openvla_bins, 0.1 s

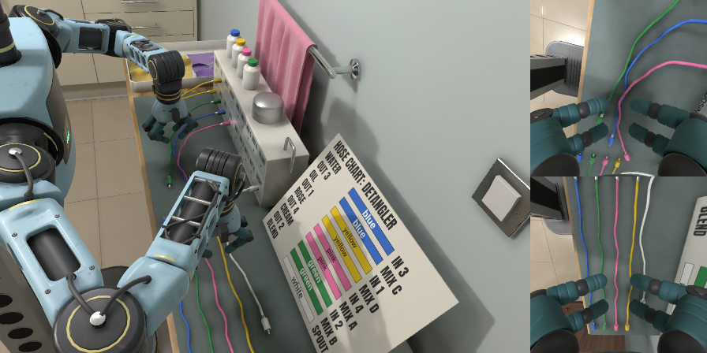R -99 148 816, -10 71 69, 94 -17 31, 24, tips 19 -20 109, 19 20 109, -19 20 109, -19 -20 109. L -254 -102 1096, -11 70 71, 83 -32 45, 23, tips 19 20 109, 19 -19 110, -19 -20 109, -19 20 109. Base. Camera 1590, 10 -71 -69

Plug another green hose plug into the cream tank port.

128 128 128 128 128 128 55 128 128 128 128 128 128 128 128 128 128 128 128 128 134 126 127 134 134 50 128 128 128 128 128 128 128 128 128 128 128 128 128 128 128
